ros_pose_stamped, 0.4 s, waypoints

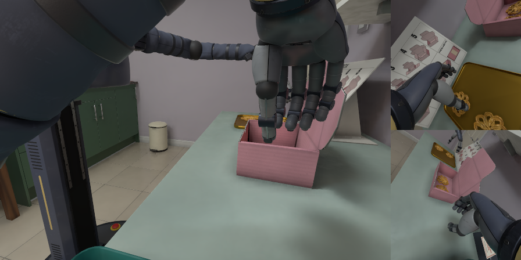R 540 -252 952, 4 8 -100, 43 90 9, 36, tips 15 21 124, 22 72 126, 4 72 125, -12 73 122, -28 75 109. L 626 391 916, 1 -1 -100, -79 62 -1, 91, tips 15 6 125, 21 -100 125, 4 -100 125, -13 -100 122, -27 -99 105. Base. Camera 496 -507 1011, -22 94 -27, 97 24 1
right_pose: {position: {x: 0.5401, y: -0.2515, z: 0.9522}, orientation: {x: 0.219, y: 0.975, z: 0.044, w: 0.009}}
right_gripper: {position: 0.0360}
right_thumb: {thumb_x: 0.0148, thumb_y: 0.0212, thumb_z: 0.1244}
right_index: {index_x: 0.0215, index_y: 0.0724, index_z: 0.1257}
right_middle: {middle_x: 0.0040, middle_y: 0.0720, middle_z: 0.1249}
right_ring: {ring_x: -0.0125, ring_y: 0.0732, ring_z: 0.1217}
right_little: {little_x: -0.0278, little_y: 0.0747, little_z: 0.1093}
left_pose: {position: {x: 0.6261, y: 0.3911, z: 0.9163}, orientation: {x: -0.437, y: 0.899, z: -0.004, w: 0.001}}
left_gripper: {position: 0.0909}
left_thumb: {thumb_x: 0.0150, thumb_y: 0.0060, thumb_z: 0.1247}
left_index: {index_x: 0.0214, index_y: -0.1000, index_z: 0.1253}
left_middle: {middle_x: 0.0039, middle_y: -0.0999, middle_z: 0.1254}
left_ring: {ring_x: -0.0126, ring_y: -0.1005, ring_z: 0.1218}
left_little: {little_x: -0.0271, little_y: -0.0988, little_z: 0.1052}
base: {forward: 0.0000, left: 0.0000, turn_left: 0.000}

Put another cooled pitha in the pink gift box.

right_pose: {position: {x: 0.5400, y: -0.2518, z: 0.9526}, orientation: {x: 0.219, y: 0.975, z: 0.044, w: 0.009}}
right_gripper: {position: 0.0356}
right_thumb: {thumb_x: 0.0148, thumb_y: 0.0212, thumb_z: 0.1245}
right_index: {index_x: 0.0215, index_y: 0.0725, index_z: 0.1257}
right_middle: {middle_x: 0.0040, middle_y: 0.0715, middle_z: 0.1249}
right_ring: {ring_x: -0.0124, ring_y: 0.0726, ring_z: 0.1217}
right_little: {little_x: -0.0278, little_y: 0.0749, little_z: 0.1093}
left_pose: {position: {x: 0.6455, y: 0.4445, z: 0.9001}, orientation: {x: -0.374, y: 0.927, z: -0.002, w: 0.004}}
left_gripper: {position: 0.0912}
left_thumb: {thumb_x: 0.0149, thumb_y: 0.0061, thumb_z: 0.1247}
left_index: {index_x: 0.0214, index_y: -0.0999, index_z: 0.1253}
left_middle: {middle_x: 0.0040, middle_y: -0.1001, middle_z: 0.1254}
left_ring: {ring_x: -0.0126, ring_y: -0.1007, ring_z: 0.1218}
left_little: {little_x: -0.0275, little_y: -0.1008, little_z: 0.1049}
base: {forward: 0.0002, left: 0.0000, turn_left: 0.000}
